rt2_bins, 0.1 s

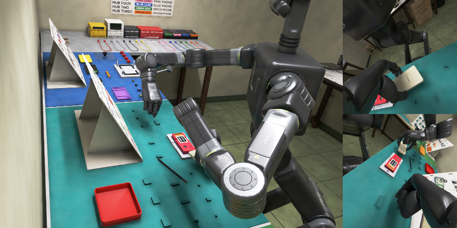R 446 -52 60, 0 -1 -100, -50 87 -1, 0, tips 21 44 80, 18 47 124, 6 44 75, -10 40 66, -23 38 60. L 219 181 53, 0 0 -100, 75 66 0, 49, tips 15 -14 124, 24 -77 126, 6 -77 125, -10 -42 57, -21 -41 51. Base. Camera 306 993 634, 6 -88 -47, -99 -13 12

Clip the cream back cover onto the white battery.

0 128 128 128 128 128 128 255 128 128 128 128 128 128 128 128 128 128 128 128 128 128 128 133 129 128 128 129 142 164 128 128 128 128 128 128 128 128 128 128 128 128 128 128 128 128 128 128
